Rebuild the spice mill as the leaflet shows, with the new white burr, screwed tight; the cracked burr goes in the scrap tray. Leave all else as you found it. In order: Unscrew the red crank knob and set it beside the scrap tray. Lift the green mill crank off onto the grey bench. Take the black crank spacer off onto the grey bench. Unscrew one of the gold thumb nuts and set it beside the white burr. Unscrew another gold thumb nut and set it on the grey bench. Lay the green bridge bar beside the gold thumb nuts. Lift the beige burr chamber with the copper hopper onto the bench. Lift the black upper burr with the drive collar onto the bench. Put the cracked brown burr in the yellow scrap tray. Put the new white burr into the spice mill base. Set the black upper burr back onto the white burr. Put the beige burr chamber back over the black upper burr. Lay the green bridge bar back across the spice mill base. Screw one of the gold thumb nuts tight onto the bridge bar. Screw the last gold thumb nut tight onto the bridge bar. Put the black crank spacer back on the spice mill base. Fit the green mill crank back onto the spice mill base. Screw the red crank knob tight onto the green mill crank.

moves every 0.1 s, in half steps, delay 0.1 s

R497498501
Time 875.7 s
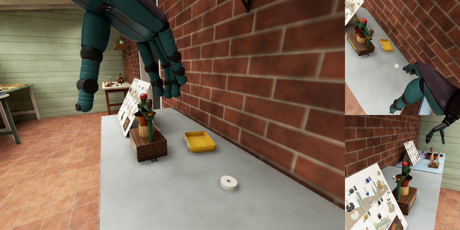C518 R483510308500600500571500571096t515488623i521606624m504606625r487607622l472604602e404399305

B503503500
B510511500
B521523500
B530533500
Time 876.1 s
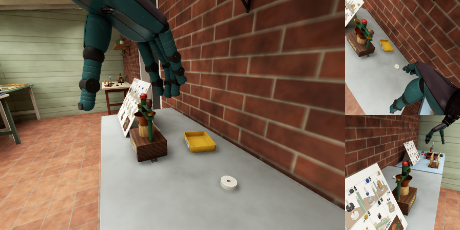C518 R483510311500600500571500570096t515488623i521606624m504606625r487607622l472604602e404399308

B537540500
B540544500
B541544500
B537541500
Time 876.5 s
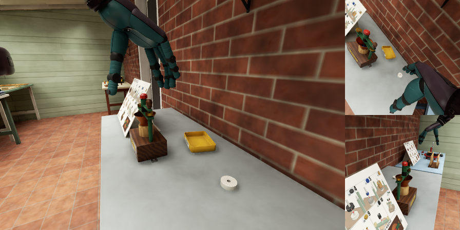C518 R482510336500600500571500571096t515488623i521606624m504606625r487607622l472604602e403399329

B532534500
B523525500
B513514500
hold
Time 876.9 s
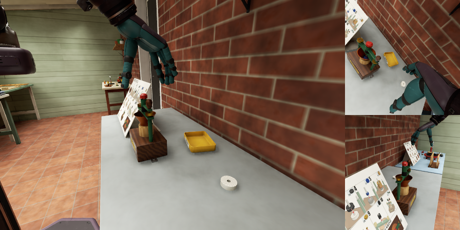C518 R481510354500600500571500571096t515488623i521606624m504606625r487607622l472604602e402399349

hold
hold
hold
hold
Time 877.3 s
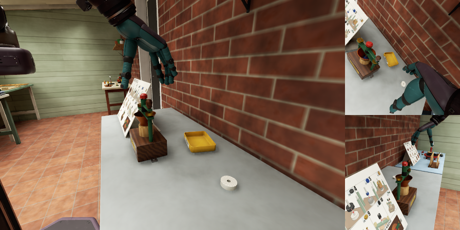C518 R481510353500600500571500570096t515488623i521606624m504606625r487607622l472604602e402399351

hold
hold
hold
hold
R497498501r500499500
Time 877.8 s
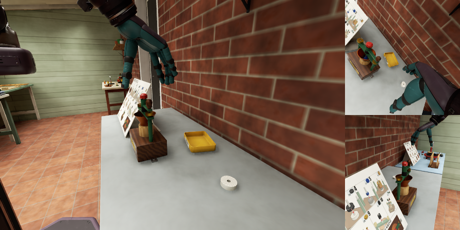C518 R481510354500600500571500571096t515488623i521606624m504606625r487607622l472604602e402399351

Ri501500500m501500500r500482501l500495503
Ri502500500r501452490l503467506
Rm502500500r502437461l507440489
Ri502500500r502455449l507442460
